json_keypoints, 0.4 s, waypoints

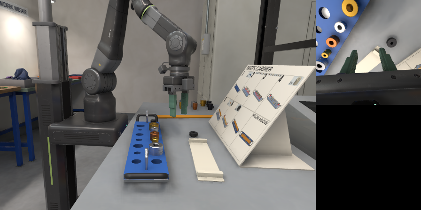R 415 -253 102, 2 -4 -100, 68 73 -1, 46. Base. Camera 380 -954 264, -5 98 -20, 100 6 2
{"arm": {"points": [412.6, -247.8, 221.5, 392.9, -276.8, 102.0, 438.0, -228.2, 101.2]}, "base": [0.0, 0.0, 0.000]}

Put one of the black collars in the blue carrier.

{"arm": {"points": [471.3, -107.2, 221.6, 446.1, -130.6, 101.9, 499.4, -91.0, 101.4]}, "base": [0.0, 0.1, 0.000]}
